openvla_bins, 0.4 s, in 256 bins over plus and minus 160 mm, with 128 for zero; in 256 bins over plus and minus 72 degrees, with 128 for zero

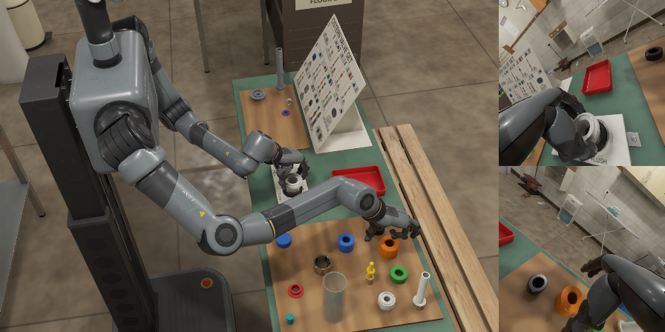R 378 184 1522, 8 70 71, 99 -14 3, 96, tips 17 -13 122, 29 106 124, 6 107 124, -13 40 67. L 130 40 1699, 7 71 70, -78 48 -40, 51, tips 18 -11 124, 26 -79 125, 6 -79 125, -14 -43 56. Base. Camera 1310, -8 -71 -70

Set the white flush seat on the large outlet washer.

128 128 128 128 128 128 255 128 128 128 128 128 128 128 128 128 128 128 128 129 136 136 128 128 128 97 128 128 128 128 128 128 128 128 128 128 128 128 128 128 128
